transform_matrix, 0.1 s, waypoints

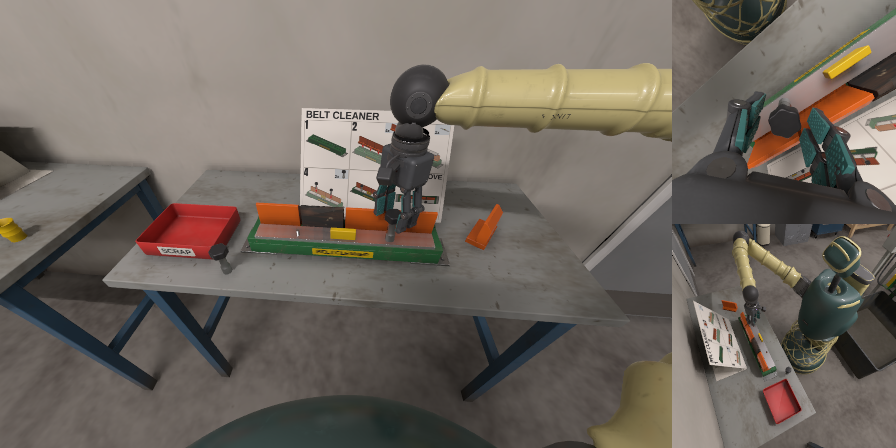R 534 -178 945, 0 0 -100, 89 46 0, 57. Camera 134 -9 1286, 74 -7 -67, -10 -99 0
matrix: -0.456 0.890 -0.003 0.534 0.890 0.456 0.002 -0.178 0.003 -0.002 -1.000 0.945; gripper: 0.057

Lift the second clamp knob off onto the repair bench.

matrix: 0.363 0.932 -0.002 0.534 0.932 -0.363 0.004 -0.178 0.003 -0.003 -1.000 0.946
